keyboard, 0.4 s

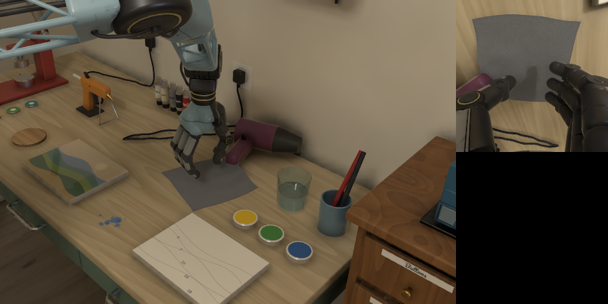R -50 720 1092, 0 100 -1, -87 -1 -50, 52, tips 0 -39 176, 30 37 178, 0 36 178, -30 36 178. Camera 1534, 1 53 85, 100 -2 0

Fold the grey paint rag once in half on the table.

> d8 f33 w5 x1
